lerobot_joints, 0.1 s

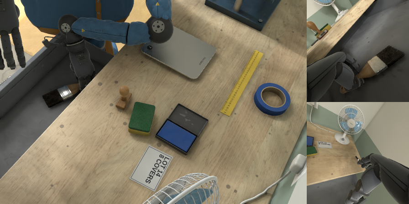R joints 110 44 -67 111 -104 102 -118, 515 -198 441, 0 0 -100, 100 0 0, 96, tips 17 -13 122, 29 106 124, 6 107 125, -18 107 121. L joints 65 1 -106 109 26 -110 127, 353 -43 24, 0 0 -100, -95 -31 0, 18, tips 17 -28 123, 25 -63 125, 6 -61 125, -14 -43 56. Torso joints 332. Camera 1189 -87 1168, -52 20 -83, 23 97 9
{"right_j1.pos": 110.0, "right_j2.pos": 43.6, "right_j3.pos": -67.1, "right_j4.pos": 110.8, "right_j5.pos": -103.9, "right_j6.pos": 101.7, "right_j7.pos": -117.7, "right_grip.pos": 100, "right_thumb_x.pos": 16.8, "right_thumb_y.pos": -12.7, "right_thumb_z.pos": 121.9, "right_index_x.pos": 29.1, "right_index_y.pos": 105.9, "right_index_z.pos": 123.5, "right_middle_x.pos": 5.6, "right_middle_y.pos": 107.0, "right_middle_z.pos": 124.6, "right_ring_x.pos": -18.0, "right_ring_y.pos": 106.8, "right_ring_z.pos": 121.1, "left_j1.pos": 65.2, "left_j2.pos": 1.0, "left_j3.pos": -105.6, "left_j4.pos": 108.5, "left_j5.pos": 26.0, "left_j6.pos": -110.2, "left_j7.pos": 126.8, "left_grip.pos": 19, "left_thumb_x.pos": 16.7, "left_thumb_y.pos": -27.7, "left_thumb_z.pos": 123.4, "left_index_x.pos": 25.0, "left_index_y.pos": -63.1, "left_index_z.pos": 124.8, "left_middle_x.pos": 5.6, "left_middle_y.pos": -61.2, "left_middle_z.pos": 124.9, "left_ring_x.pos": -13.5, "left_ring_y.pos": -42.5, "left_ring_z.pos": 56.4, "t1.pos": 331.8}

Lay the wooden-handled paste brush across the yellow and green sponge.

{"right_j1.pos": 110.0, "right_j2.pos": 43.6, "right_j3.pos": -67.1, "right_j4.pos": 110.8, "right_j5.pos": -103.9, "right_j6.pos": 101.7, "right_j7.pos": -117.7, "right_grip.pos": 100, "right_thumb_x.pos": 16.8, "right_thumb_y.pos": -12.7, "right_thumb_z.pos": 121.9, "right_index_x.pos": 29.1, "right_index_y.pos": 105.9, "right_index_z.pos": 123.5, "right_middle_x.pos": 5.6, "right_middle_y.pos": 107.0, "right_middle_z.pos": 124.6, "right_ring_x.pos": -18.0, "right_ring_y.pos": 106.8, "right_ring_z.pos": 121.1, "left_j1.pos": 65.5, "left_j2.pos": 1.1, "left_j3.pos": -105.0, "left_j4.pos": 109.4, "left_j5.pos": 26.3, "left_j6.pos": -111.0, "left_j7.pos": 126.6, "left_grip.pos": 3, "left_thumb_x.pos": 17.7, "left_thumb_y.pos": -41.3, "left_thumb_z.pos": 119.5, "left_index_x.pos": 24.9, "left_index_y.pos": -58.3, "left_index_z.pos": 122.9, "left_middle_x.pos": 5.6, "left_middle_y.pos": -54.1, "left_middle_z.pos": 122.1, "left_ring_x.pos": -13.4, "left_ring_y.pos": -42.6, "left_ring_z.pos": 56.2, "t1.pos": 331.8}
